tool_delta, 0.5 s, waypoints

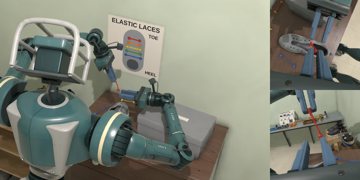R 4 909 1369, -96 5 28, 28 0 96, 24. L -42 841 1386, 40 91 -9, -21 0 -98, 8. Base. Camera 1113, 4 54 84, 100 -7 0

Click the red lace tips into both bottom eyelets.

R492537441464500502500 L556454528499471505498 B500500500
